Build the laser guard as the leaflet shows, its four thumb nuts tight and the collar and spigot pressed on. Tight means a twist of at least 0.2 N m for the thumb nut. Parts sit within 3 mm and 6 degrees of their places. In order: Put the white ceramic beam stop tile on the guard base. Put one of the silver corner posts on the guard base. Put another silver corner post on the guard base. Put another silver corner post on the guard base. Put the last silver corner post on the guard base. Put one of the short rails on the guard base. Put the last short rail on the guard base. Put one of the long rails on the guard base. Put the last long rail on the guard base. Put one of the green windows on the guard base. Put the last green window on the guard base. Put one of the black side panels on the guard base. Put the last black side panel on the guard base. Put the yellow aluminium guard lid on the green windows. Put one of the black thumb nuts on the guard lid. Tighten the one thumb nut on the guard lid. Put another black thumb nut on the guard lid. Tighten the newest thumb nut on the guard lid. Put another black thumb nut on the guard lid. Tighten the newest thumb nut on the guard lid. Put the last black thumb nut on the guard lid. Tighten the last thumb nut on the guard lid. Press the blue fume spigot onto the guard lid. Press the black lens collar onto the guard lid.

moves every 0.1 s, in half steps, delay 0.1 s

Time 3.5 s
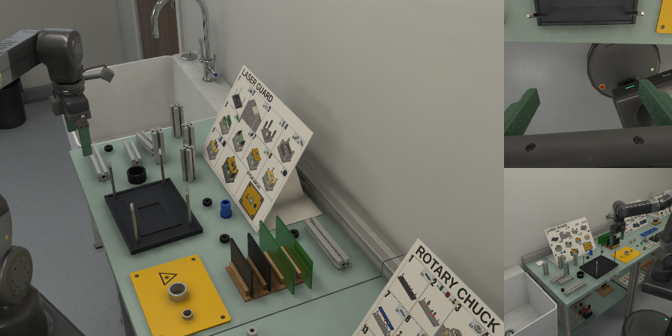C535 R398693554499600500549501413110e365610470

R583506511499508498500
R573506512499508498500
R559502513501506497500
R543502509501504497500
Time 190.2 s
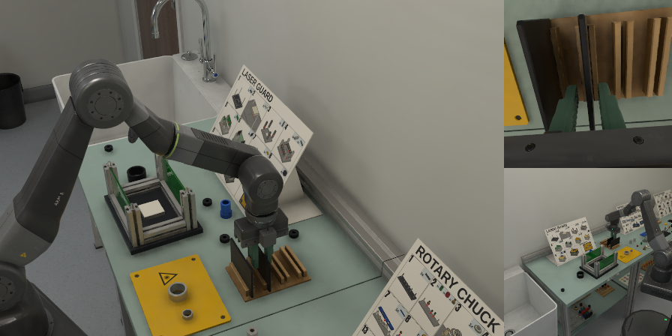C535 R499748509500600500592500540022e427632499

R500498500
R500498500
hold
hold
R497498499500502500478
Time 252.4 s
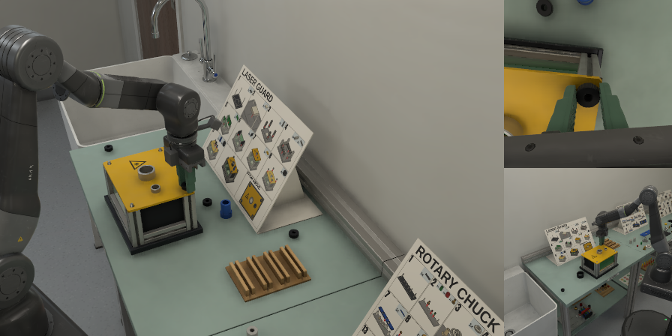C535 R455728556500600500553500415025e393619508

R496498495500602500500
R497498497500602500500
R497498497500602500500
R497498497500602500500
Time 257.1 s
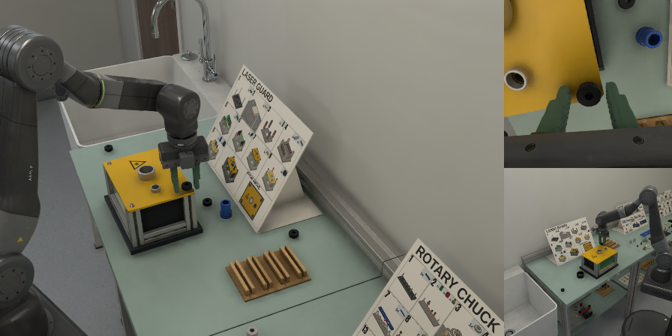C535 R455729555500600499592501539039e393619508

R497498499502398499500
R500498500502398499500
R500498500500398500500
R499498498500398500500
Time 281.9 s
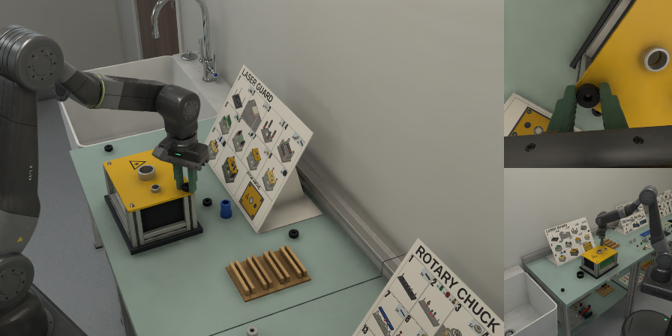C535 R454729556500600500409500542025e393619508

hold
hold
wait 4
R498500501
hold
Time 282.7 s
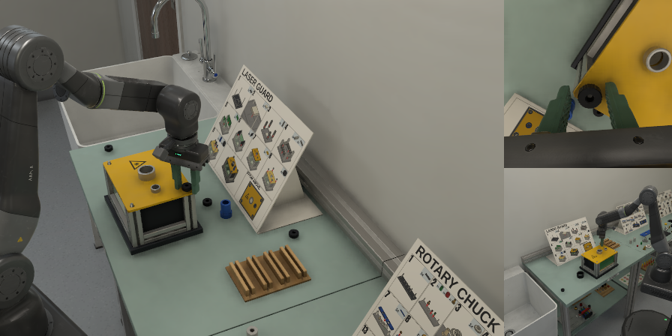C535 R455729555500600500409500543038e394619508

hold
R497498499
hold
R497498499500496500500
R499498498500476500500
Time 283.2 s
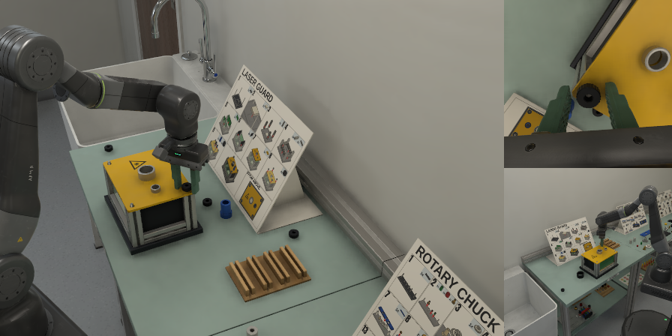C535 R454729556500600500409500542038e394619508

R499500498500450500500
R499500498500424500500
R497498499500406500500
R497498499500400500500
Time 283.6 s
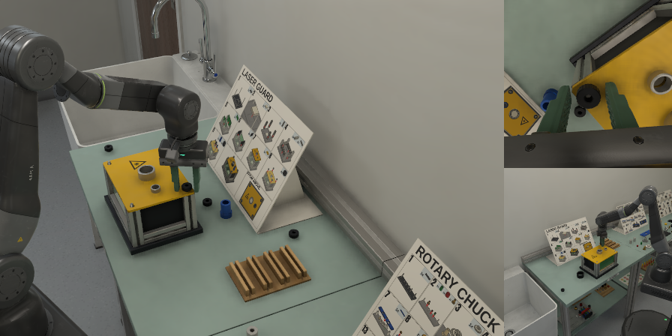C535 R454729556500600500400500500038e394619508

R497498499500398500500
R499498498500398500500
R499498498500398500500
R499500498501398502500
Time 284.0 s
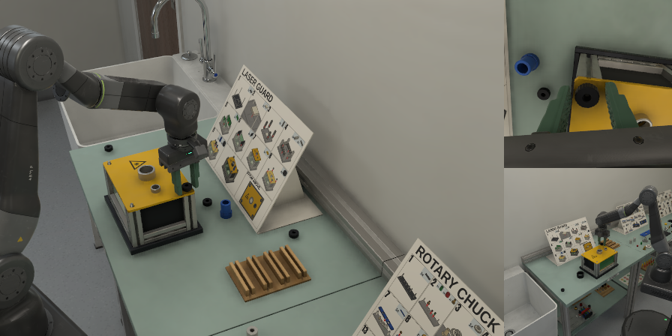C535 R454729555500600500428500431038e393619508

R497500499501400502500
R497498499500400500500
R497498499500398500500
R499498498500398500500
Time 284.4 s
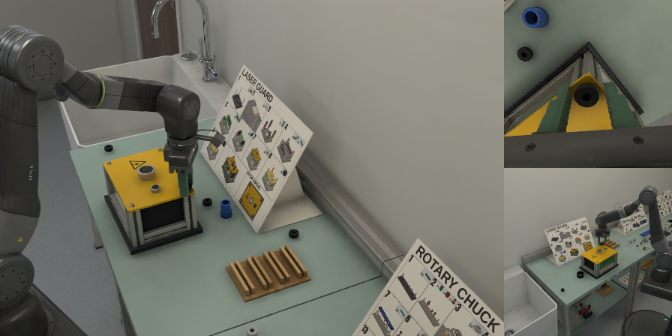C535 R454729555500600500496500400038e393619508

R501500497500398500500
R499500498500398500500
R497500499500398500500
R497498499500398500500
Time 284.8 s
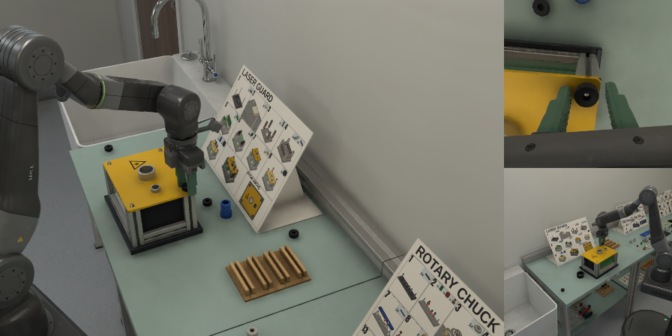C535 R455729555500600500566500425038e394619508

R497498499500400500500
R497498499500400500500
R499500498500398500500
R499500498500398500500
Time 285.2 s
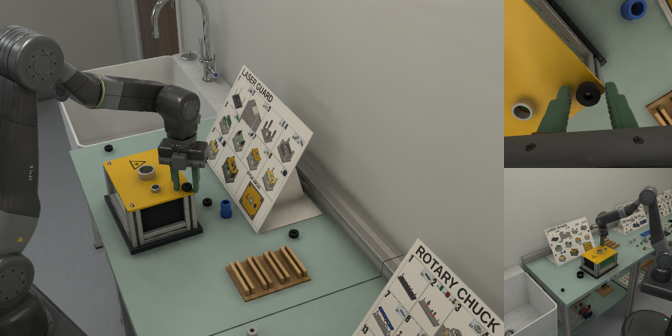C535 R455729555500600499600500491038e393619508

R499498498500398500500
R499498498500398500500
R499498498500398500500
R497498499500398500500
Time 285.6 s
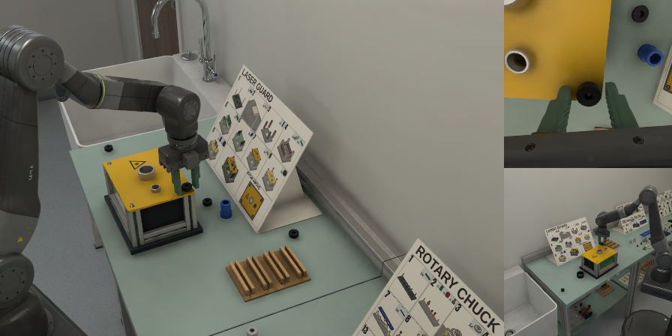C535 R455729555500600499583500555038e394619508

R497498499500400500500
R499498498500400500500
R499498498500398500500
R499498498500398500500
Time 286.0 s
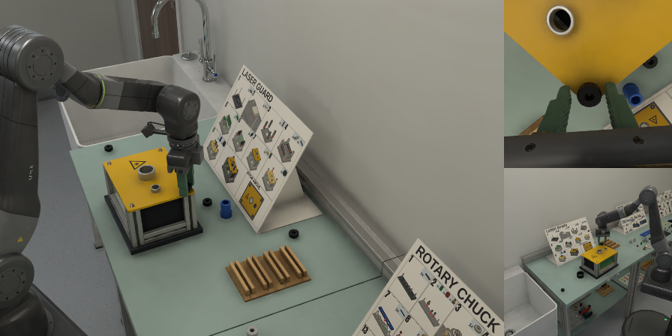C535 R455729556500600499513501599038e394619508

R497500499501402502500
R497500499501420502500
R497500499500442500500
R497498499502468499500
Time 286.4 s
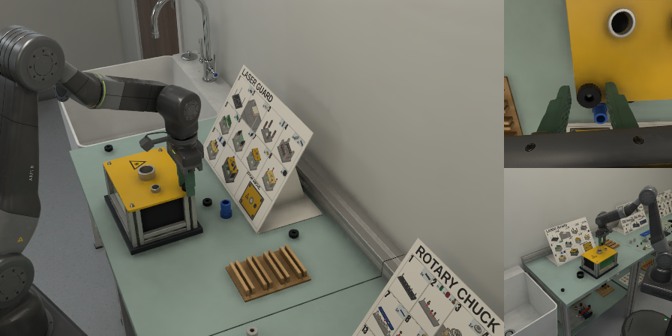C535 R455729556500600499454500589038e394619508

R497498499
hold
hold
R497498499500500500462
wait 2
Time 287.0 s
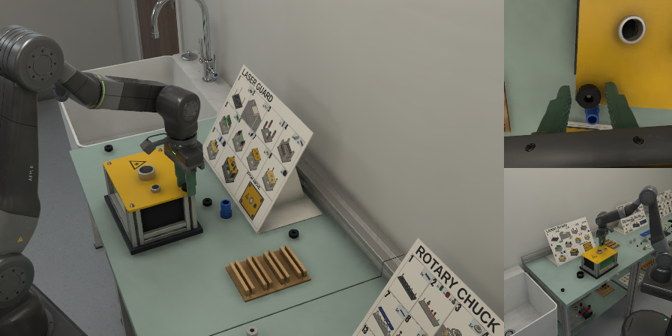C535 R454729556500600500442500581038e394619508

hold
R499500498
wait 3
R499500498500514500500
R499500498499530498500
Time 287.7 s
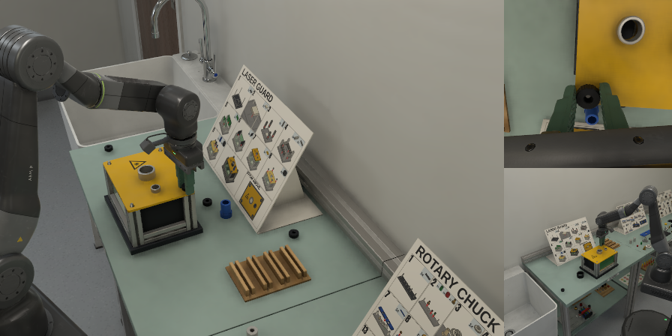C535 R454729556500600500442500581025e393619508

R499500498499544498500
R499500498500552500500
R499500498500556500500
R501500497500556500500
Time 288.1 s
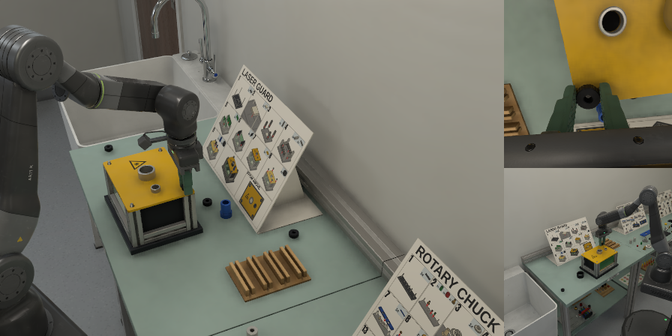C535 R454729556500600500468500595025e393619508

R501500497500544500500
R499500498500532500500
R499500496500518500500
R499500496500508500500
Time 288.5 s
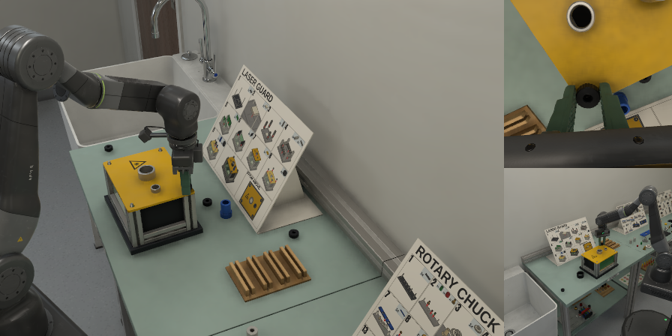C535 R454729556500600500500500600025e394619508

hold
hold
hold
hold
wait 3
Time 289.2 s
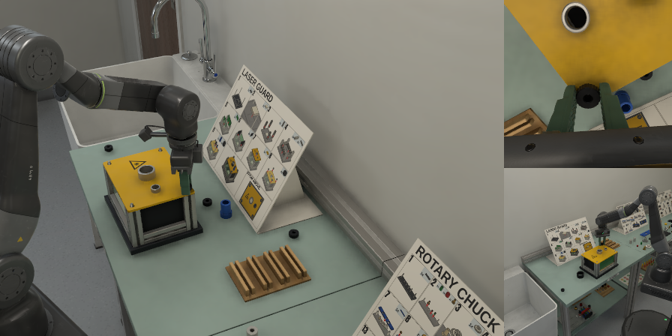C535 R454729556500600500503500600025e394619508

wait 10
R499498496498504501500
R498498494498508501500
R498500494500510500500
R498500494500512500500
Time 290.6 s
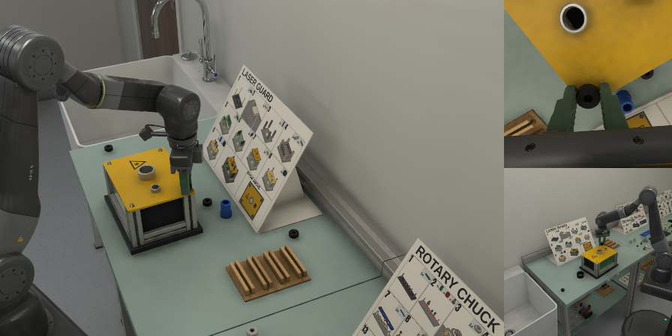C535 R454729556500600500506500600025e394619508

R498500494500512500500
R500500494497512499500
R500498494497512499500
R500498494500510500500
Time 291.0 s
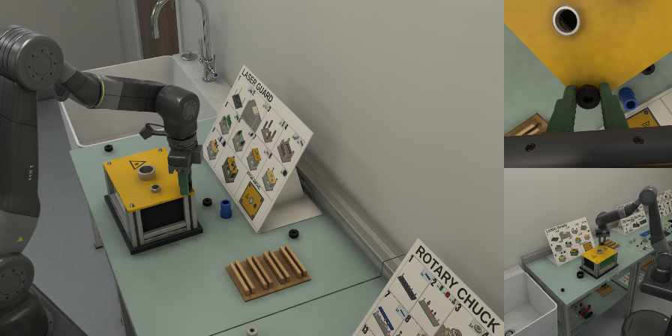C535 R454729556500600500514500599025e393619508

R500498494500506500500
hold
hold
R500498494498508501500
R500498494498514501500
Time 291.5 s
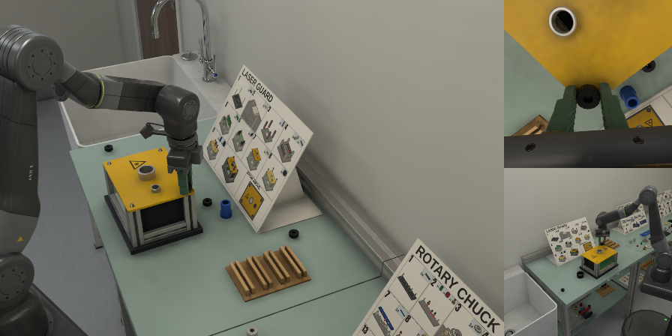C535 R454729556500600500518500598025e393619508

hold
R500498494500504500500
hold
hold
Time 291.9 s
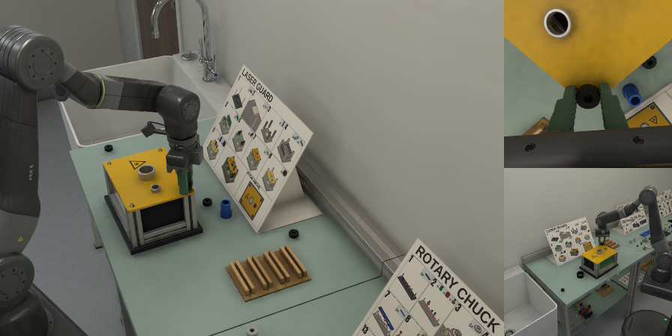C535 R454729556500600500524500597025e393619508

R500500494500508500500
R500500494500512500500
R498500494497510499500
R498500494497504499500
